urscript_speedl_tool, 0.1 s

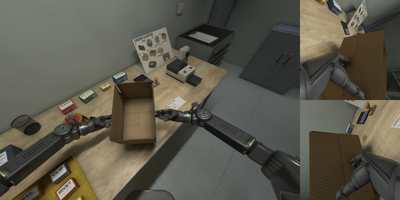R 53 494 328, -93 -14 -34, -36 51 78, 81, tips 12 -10 103, 18 89 104, 3 82 106, -10 90 102, -23 88 85. L -179 495 299, 99 -14 -10, -16 -51 -85, 81, tips 12 10 103, 18 -89 104, 3 -100 103, -10 -90 102, -23 -88 86. Base. Head 0 49. Camera 1538, 0 75 66, 100 0 0

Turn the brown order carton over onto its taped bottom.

speedl(in_tool([0.000, 0.000, 0.000, 0.00, 0.00, 0.00]), a=5) # right
rq_move(0) # right
set_thumb([0.000, 0.000, 0.000]) # right
set_index([0.000, 0.000, 0.000]) # right
set_middle([0.000, 0.015, -0.012]) # right
set_ring([0.000, 0.000, 0.000]) # right
set_little([0.000, 0.000, 0.000]) # right
speedl(in_tool([0.000, 0.000, 0.000, 0.00, 0.00, 0.00]), a=5) # left
rq_move(0) # left
set_thumb([0.000, 0.000, 0.000]) # left
set_index([0.000, 0.000, 0.000]) # left
set_middle([0.000, 0.027, 0.001]) # left
set_ring([0.000, 0.000, 0.000]) # left
set_little([0.000, 0.000, 0.000]) # left
set_base([0.000, 0.000, 0.00])
set_head([0.00, 0.00])
